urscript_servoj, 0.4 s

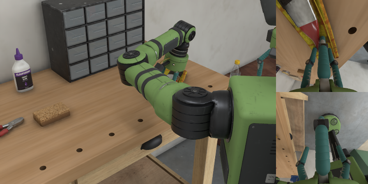R joints 111 28 -87 104 -69 98 -102, 413 -66 174, 0 0 -100, 0 -100 0, 102. L joints 83 37 -78 76 72 -103 26, 568 274 31, 2 21 -98, -17 -96 -21, 39. Torso joints 675. Camera -580 271 686, 86 9 -51, 9 -100 -1
servoj([1.9363, 0.4909, -1.5129, 1.8213, -1.1993, 1.7078, -1.7755]) # right
rq_move(0) # right
servoj([1.4543, 0.6441, -1.3649, 1.3197, 1.2609, -1.7909, 0.4532]) # left
rq_move(159) # left
set_torso([0.675])

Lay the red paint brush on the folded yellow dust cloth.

servoj([1.4527, 0.6406, -1.3640, 1.3106, 1.2639, -1.7920, 0.4476]) # left
rq_move(133) # left
